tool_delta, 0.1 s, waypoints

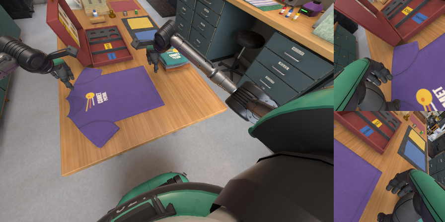R -41 407 523, 1 100 -1, -41 1 91, 49, tips 15 15 124, 21 78 125, 4 80 125, -12 80 122, -28 82 109. L -372 404 389, 0 100 -1, 42 -1 -91, 43, tips 15 -19 124, 21 -77 125, 4 -79 125, -12 -80 122, -27 -82 109. Base. Head -25 50. Camera 485, 5 84 54, 100 -6 0

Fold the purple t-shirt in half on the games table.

R524533534499501498502t500499500i500501500m500500500r500500500 L488478535501500499505t500504500i500498500m500500500r500500500l500499500 B500500500
